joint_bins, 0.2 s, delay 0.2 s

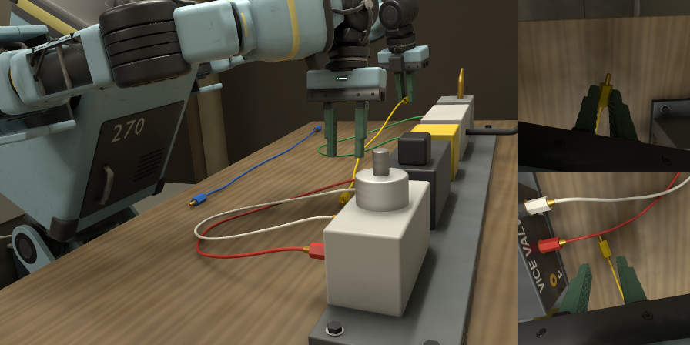R joints 127 13 -90 73 92 -102 148, 578 -85 82, 0 -18 -98, -100 -2 0, 32. L joints 129 59 -92 83 84 -98 97, 567 462 81, 5 17 -98, 96 -26 0, 14. Torso joints 370. Base. Camera 804 -784 263, -46 84 -27, 89 45 -9

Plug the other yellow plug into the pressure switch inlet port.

128 127 128 128 128 128 129 75 128 130 129 128 128 129 124 1 128 128 128 128
